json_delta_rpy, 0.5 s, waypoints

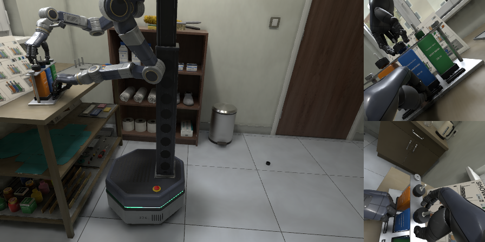R 499 43 937, 0 -1 -100, 34 94 -1, 47, tips 15 15 124, 24 78 125, 6 78 125, -10 41 64, -21 39 57. L 438 51 790, 58 -2 -82, -82 2 -58, 0, tips 11 -48 121, 21 -47 125, 4 -53 127, -12 -47 121, -28 -49 110. Base. Camera -144 1173 1199, -5 -89 -45, -100 3 5

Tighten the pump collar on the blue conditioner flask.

{"right": {"position": {"x": 0.5, "y": 0.8, "z": 0.5}, "rotation": {"roll": 0.6, "pitch": 0.2, "yaw": 57.9}, "thumb": {"thumb_x": 0.1, "thumb_y": -0.1, "thumb_z": 0.0}, "index": {"index_x": 0.0, "index_y": 0.1, "index_z": 0.0}, "middle": {"middle_x": 0.1, "middle_y": 0.0, "middle_z": 0.0}, "ring": {"ring_x": 0.0, "ring_y": -1.1, "ring_z": 2.3}, "little": {"little_x": 0.0, "little_y": 0.0, "little_z": 1.9}}, "left": {"position": {"x": -0.7, "y": -0.1, "z": -3.6}, "rotation": {"roll": 0.1, "pitch": 0.4, "yaw": 0.0}, "thumb": {"thumb_x": 4.1, "thumb_y": 1.3, "thumb_z": 0.9}, "index": {"index_x": -0.1, "index_y": 4.0, "index_z": -1.0}, "middle": {"middle_x": 0.3, "middle_y": 6.1, "middle_z": -2.9}, "ring": {"ring_x": 0.0, "ring_y": -0.1, "ring_z": 0.0}, "little": {"little_x": 0.1, "little_y": 0.0, "little_z": 0.0}}, "base": {"forward": 0.0, "left": -0.1, "turn_left": 0.0}}
